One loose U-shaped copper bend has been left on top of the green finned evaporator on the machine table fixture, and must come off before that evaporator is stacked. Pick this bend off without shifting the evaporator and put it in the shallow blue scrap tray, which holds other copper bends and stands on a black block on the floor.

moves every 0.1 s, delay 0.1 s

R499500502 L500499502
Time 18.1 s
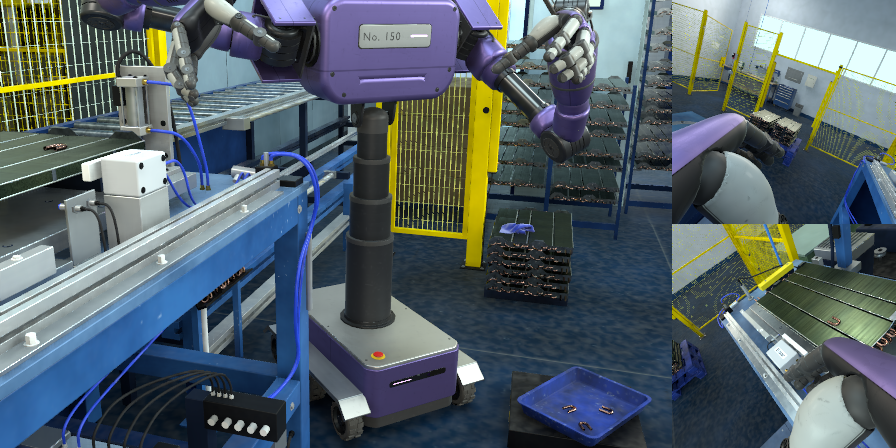C517 R444522620556558441417539460168t526482716i537682718m507683719r478684713l451681680e336491752 L611524661425552460462516591168t526518716i537318718m507317719r478316713l451319680e680589789

Ri499500500m500497500
Ri496500500m500466497r500482502l500496502 L499499501
Ri493500499m501423474r501428488l503461511
Ri492500499m503409433r503399448l510407492
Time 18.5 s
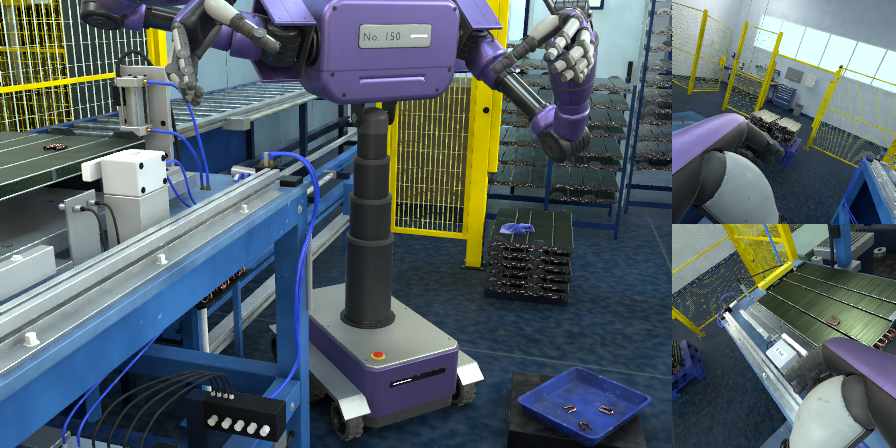C517 R444522620556558441417539459161t526482716i534682718m507657717r478668714l451676683e336490752 L611524661425552460462516591168t526518716i537318718m507317719r478316713l451319680e680590789

Ri494501499m503438427r504419408l513398442
Rm503477452r504466429l508440421
Ri499500500l501487443
Rm500499490l500501480
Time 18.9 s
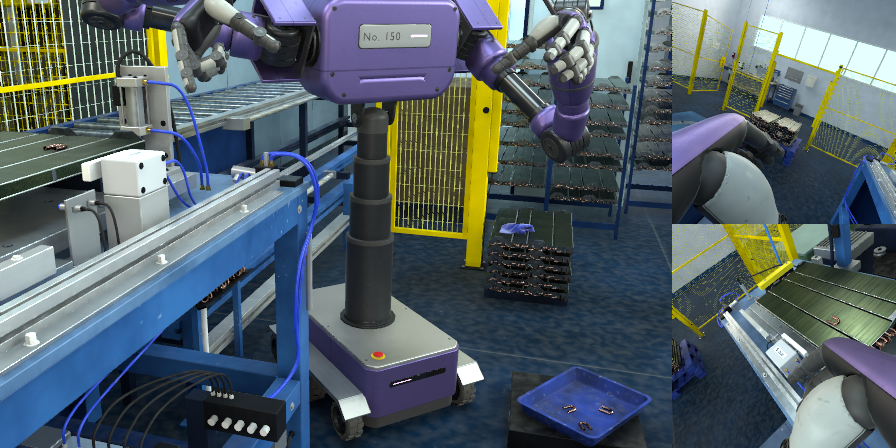C517 R444522620557558441418540460122t526481716i526683717m511576638r482569624l463565618e336490752 L611524661425552460462516591168t526518716i537318718m507317719r478316713l451319680e680590789

Rm500500493r500500496
Rm500500495l501500497 L499498502
Rr500500496l501501497 L500496502
Rr500500497e505505478 L500494501e499496500
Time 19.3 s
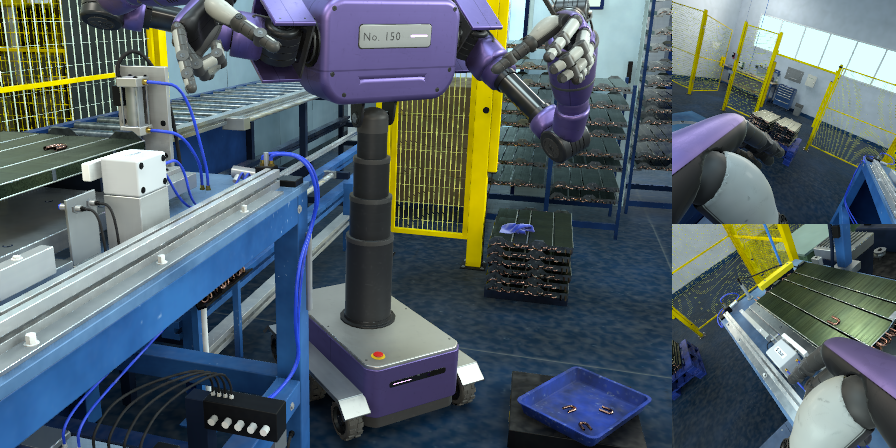C517 R444522620556558441417539459122t526481716i526683717m511576630r483569619l463567607e336490752 L611524661425552460462516591168t526518716i537318718m507317719r478316713l451319680e680590789

R499500501r500501497l500501498 L499493501e499493501
Re504501478 L499491502e499492501
Rl500501499e504501478 L499490502e499491500
Re504499479 L499488501e499489500
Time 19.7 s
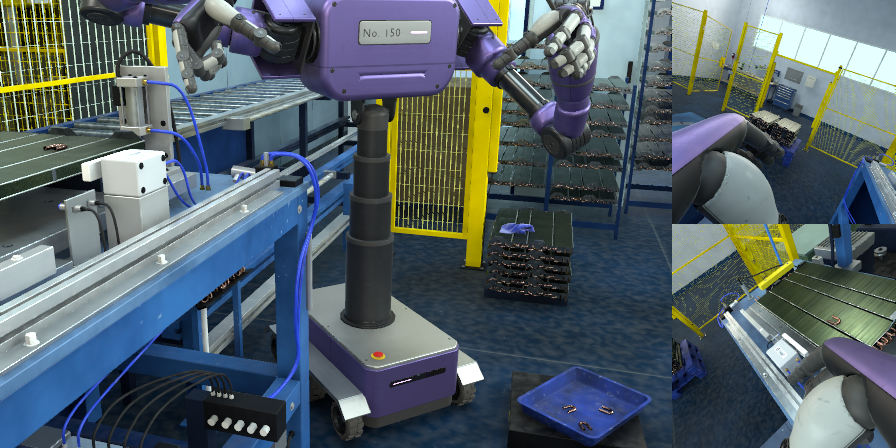C517 R444522620557558441418539459122t526481716i526683717m511576630r483570616l462568605e336487753 L611521661425552460462516591168t526518716i537318718m507317719r478316713l451319680e680587789

Re504497479 L499486501e499486500
Re504495478 L500484502e499485500
Re504494478 L500483502e499484501
Re504493478 L499482501e499483501
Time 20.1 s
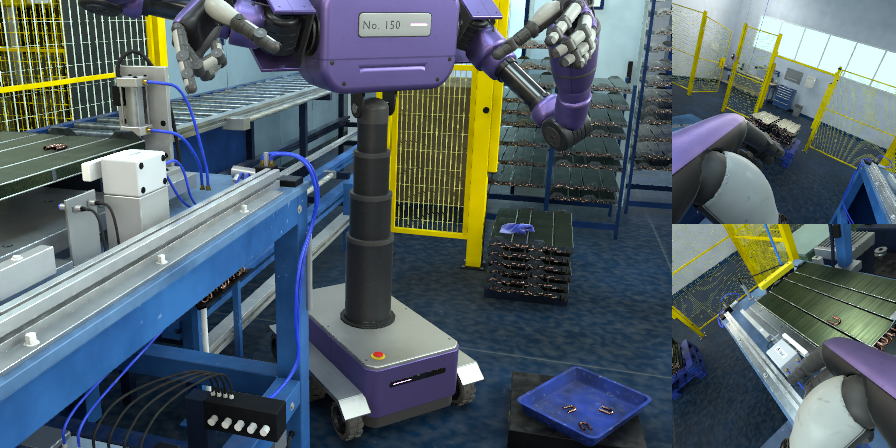C517 R444522620557558441418539459122t526481716i526683717m511576630r483570616l463568604e336481754 L611514661425552460462516591168t526518716i537318718m507317719r478316713l451319680e681581790

Re504492478 L499481501e498482500
Re504492477 L499480502e498481500
Re504492477 L499479502e499480500
Re504492476 L499478501e499479499
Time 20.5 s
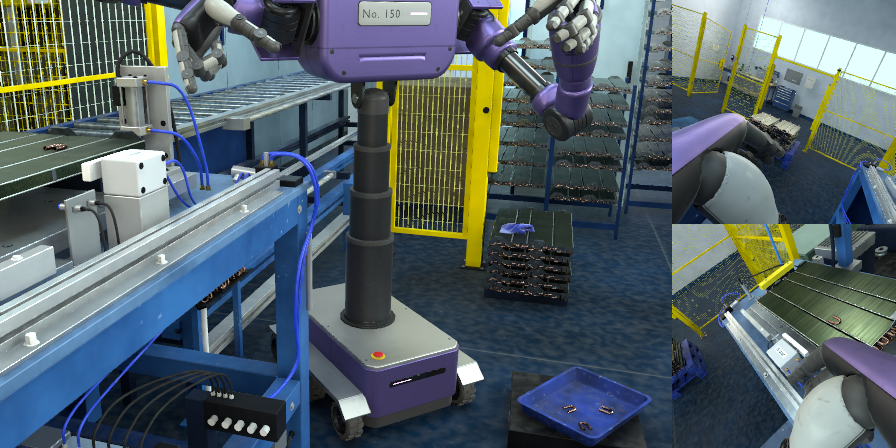C517 R444522620557557441418539459122t526481716i526683717m511576630r483570616l463568604e335473755 L611506661425552460462516591168t526518716i537318718m507317719r478316713l451319680e680572790

Re504493476 L499478501e499479499
Re504494475 L499477501e499479499
Re504494475 L500477502e499479499
Re504494475 L500477502e498479499
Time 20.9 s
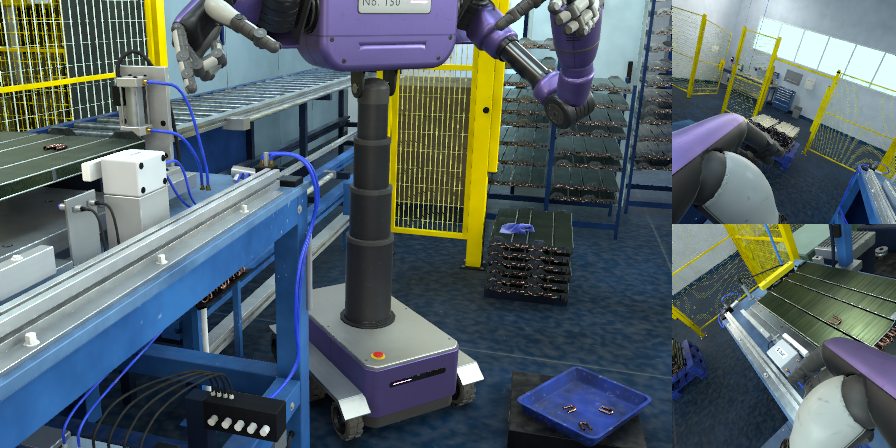C517 R444522620557558441418539459122t526481716i526683717m511576630r483570616l463568604e335464755 L611496661425552460462516591168t526518716i537318718m507317719r478316713l451319680e681563790

Re504494474 L499479501e498479500
Re504493474 L499479501e498479500
Re505493474 L499478501e499479499
Re505496474 L499479502e499480499
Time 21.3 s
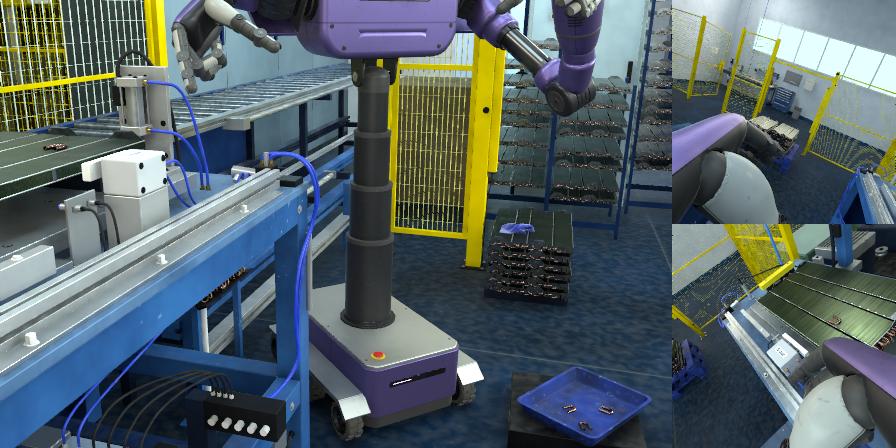C517 R444522620557557441418539459122t526481716i526683717m511576630r483570616l463568604e335456754 L611487661425552460462516591168t526518716i537318718m507317719r478316713l451319680e681553791

Re504497474 L499480502e498481499
Re504497474 L499480501e498481500
Re505497474 L499480501e498481500
Re505497474 L499481502e498481500
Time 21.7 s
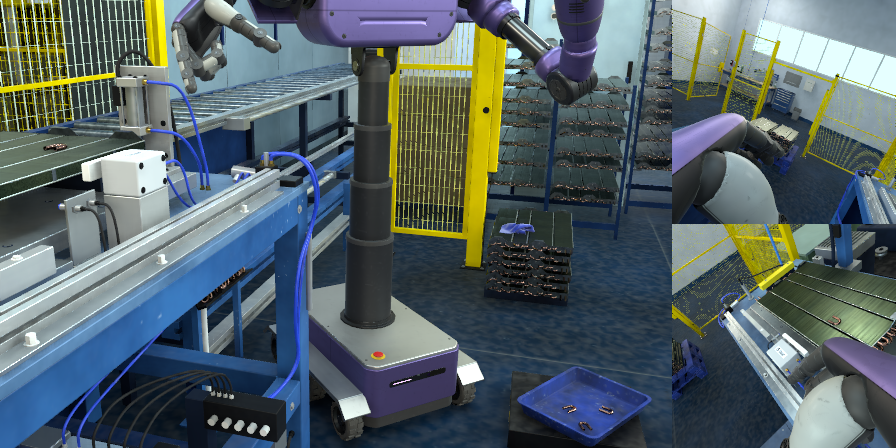C517 R444522620557557441418539459122t526481716i526683717m511576630r483570616l463568604e336447752 L611478661425553460462516591168t526518716i537318718m507317719r478316713l451319680e681544791

Re505498474 L499482502e498482501
Re505498474 L499483501e498482501
Re505501475 L499485501e498484500
Re505504476 L499486501e498487499
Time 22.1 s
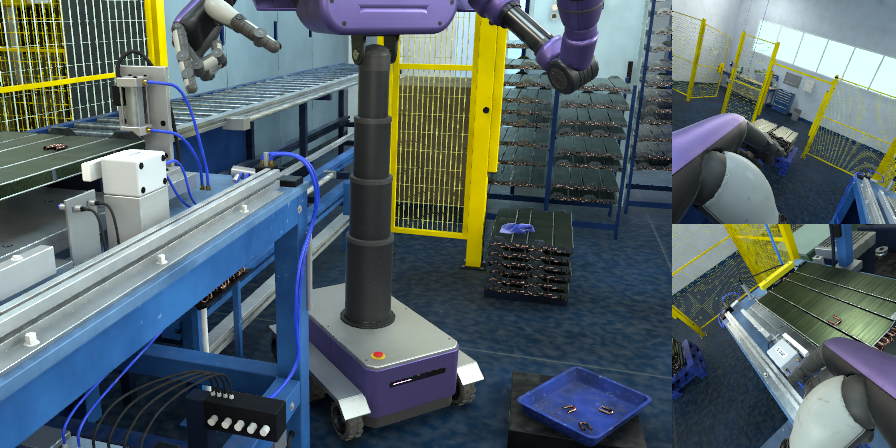C517 R444522620557557441418539459122t526481716i526683717m511576630r483570616l463568604e336440750 L611472661425553460462516591168t526518716i537318718m507317719r478316713l451319680e681536792

R498498501e505506477 L500488502e498489499
Re504508478 L499489502e499490498
R499498502e504509479 L499490502e499491498
Re504511479 L499492501e498493498
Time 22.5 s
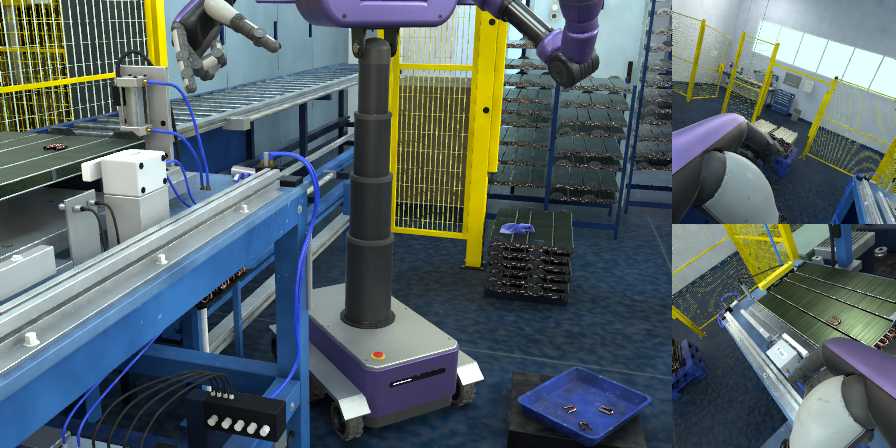C517 R444522620557558441418539459122t526481716i526683717m511576630r483570616l463568604e336436748 L611467661425553460462516591168t526518716i537318718m507317719r478316713l451319680e681531792

L499494501e498495498
hold
hold
hold
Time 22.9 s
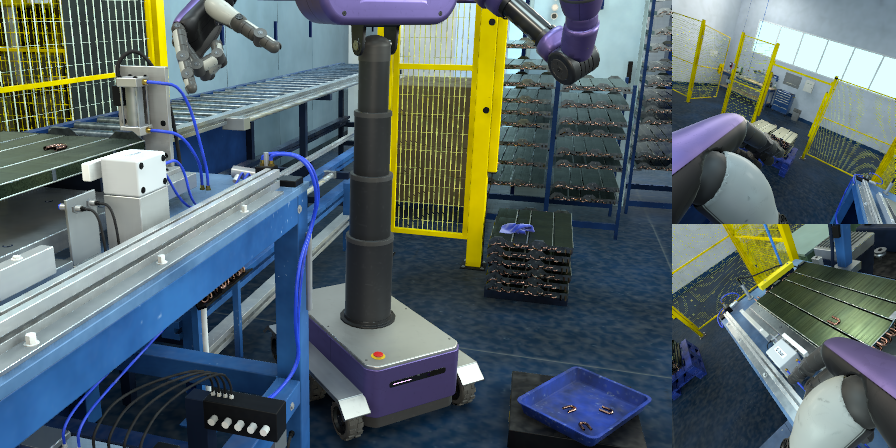C517 R444522620556558441417539459122t526481716i526683717m511576630r483570616l463568604e336435747 L611465661425553460462516591168t526518716i537318718m507317719r478316713l451319680e681529792

hold
R495490494500502501500t500506501i500486502
R490482486501504502500t500512501i500481502
R481477476502506504500t500513501i500484501 L500498501
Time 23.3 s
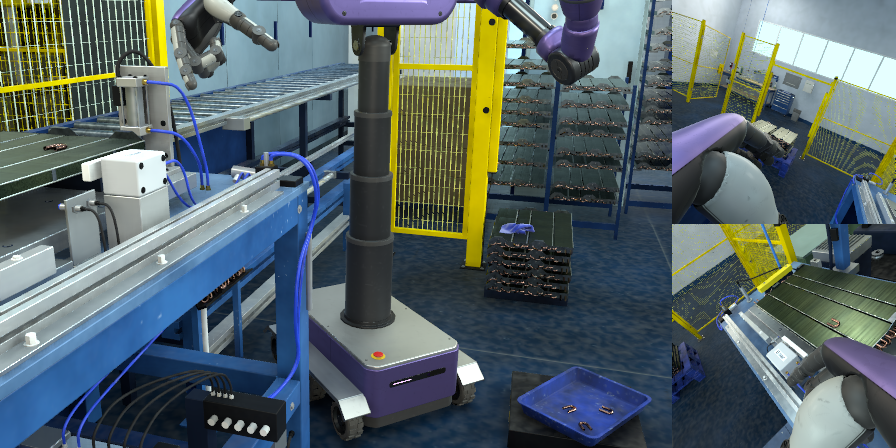C517 R442520618555559440416539461112t526486717i526672719m511576630r483570616l463568604e336435747 L611465661425552460462516591168t526518716i537318718m507317719r478316713l451319680e681529792

R474476469503507505500t500513500i500488500
R468480467503508506500t500513500i500488500
R463485467502508506500t500513500i500488500
R459493470502508507500t500513500i500488500
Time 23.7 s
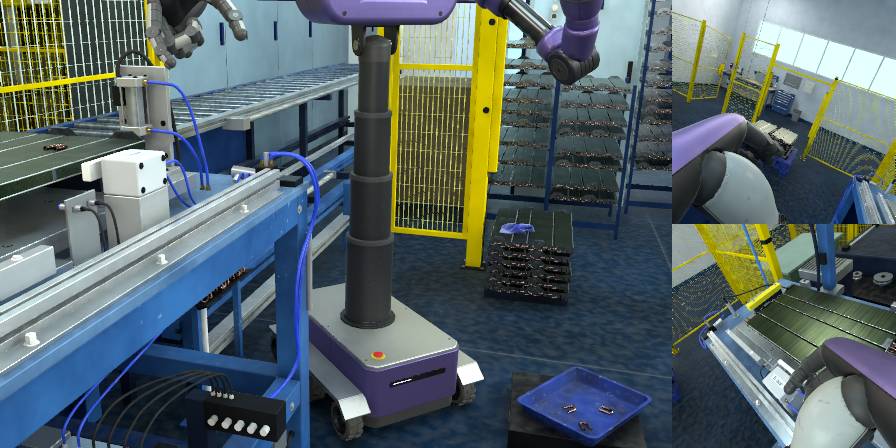C517 R430511605543566439410534473084t527504718i526653719m511576630r483570616l463568604e338439741 L611465661425552460462516591168t526518716i537318718m507317719r478316713l451319680e681529792

R457499474502509507500t500512500i500488500
R456505479503510507500t500511500i500488500
R455511483504510508500t500511500i500488500
R455516488504511509500t500511500i500488493
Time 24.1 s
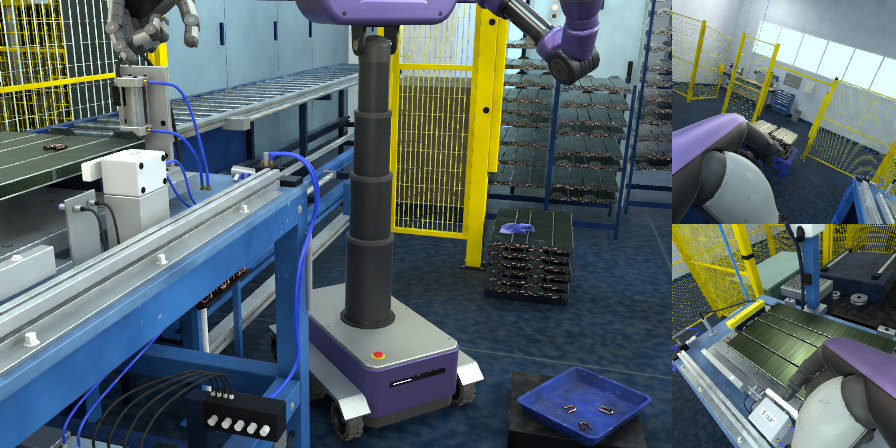C517 R410513594528575440404526487061t527519718i527637719m511576630r483570616l463568604e340443735 L611465661425552460462516591168t526518716i537318718m507317719r478316713l451319680e681529792

R455521493504512509500t500510500i501488486
R457526499505512509500t500509497i502489480
R459529504506512508500t500510491i501496491
R462532509507511507500t500509486i500498494
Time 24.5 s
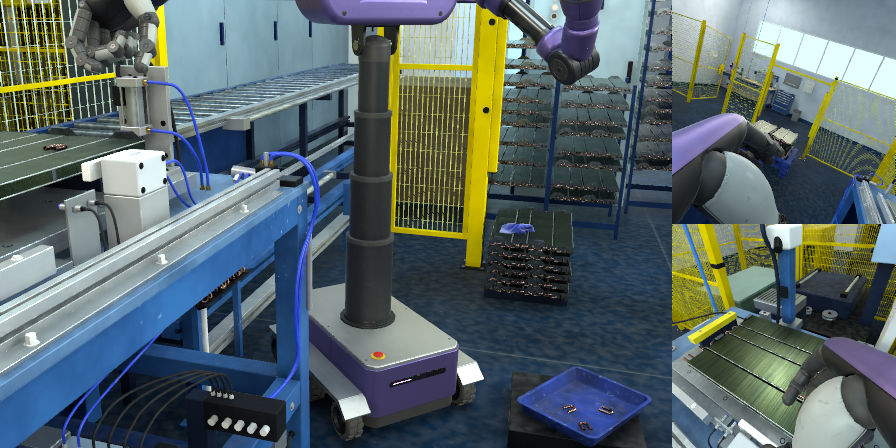C517 R392521591512582444401516502041t527532717i528621704m511576630r483570616l463568604e342448729 L611465660425552460462516591168t526518716i537318718m507317719r478316713l451319680e681529792

R464533512508511507500
R466535516508512506500t501504491
R469535518508511505500t501504492i500499499
R474532517507509504500t501504496
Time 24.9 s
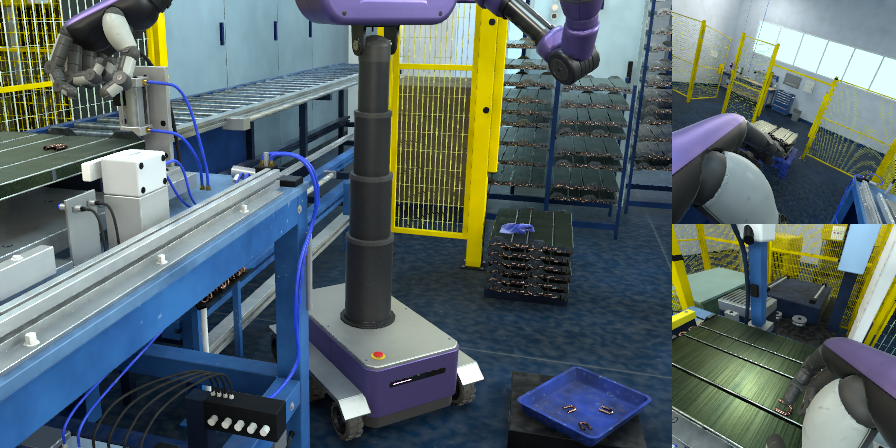C517 R373539597496589455403506522029t528543701i529619698m511576630r483570616l463568604e344452725 L611465660425552460462516591168t526518716i537318718m507317719r478316713l451319680e681529792

R480526515506508503500t500503503i501495499m500500498r500500498l501500499
R484519513505506503500t500498503i500500501m500501500r500501500l501500500
R489512510504504502500t501501497i500501500m500500501r500501500
R494506506t501500497r500500501
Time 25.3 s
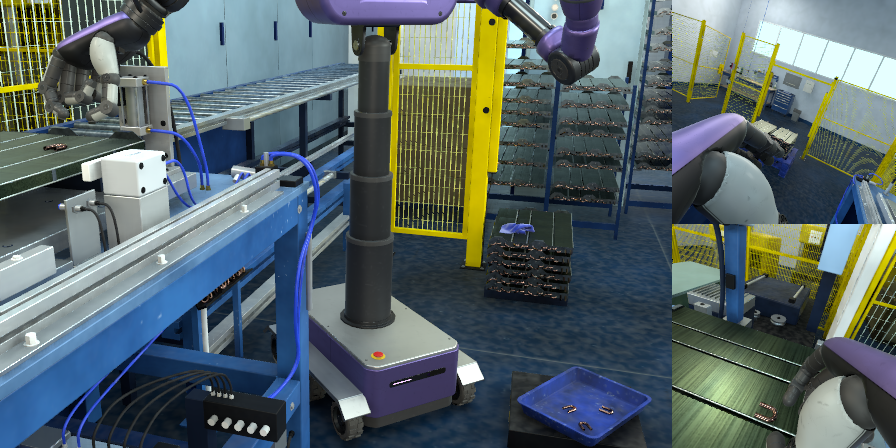C517 R365550604489592463405501531027t528544700i529618698m511576629r483571615l463568604e345455723 L611465660425553460462516591168t526518716i537318718m507317719r478316713l451319680e681529792

Rt501501497
Rt500500498
hold
hold
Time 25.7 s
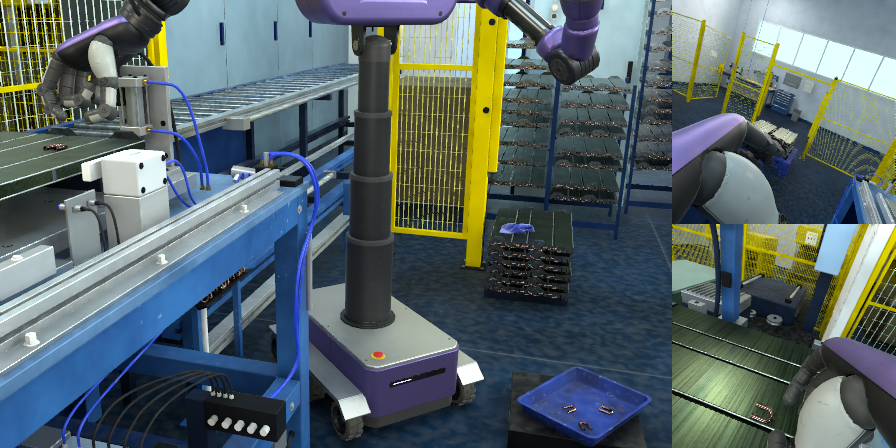C517 R364551604488593464405500533026t529545696i529619697m511576630r483570616l463568604e345456722 L611465661425552460462516591168t526518716i537318718m507317719r478316713l451319680e681529792

hold
R499499502
R498498503
hold
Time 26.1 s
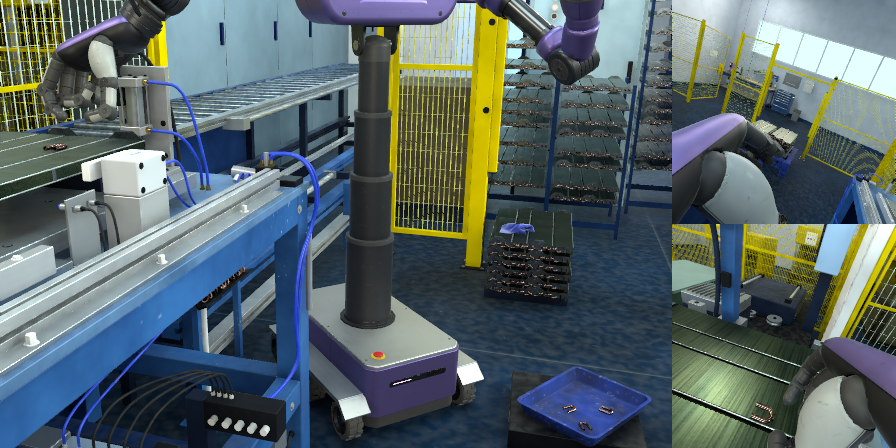C517 R364551605488593464405500533026t528545695i529619697m511576630r483570616l463568604e345456722 L611465660425552460462516591168t526518716i537318718m507317719r478316713l451319680e681529792

hold
hold
R495502497502500499500
R491505493503500499500
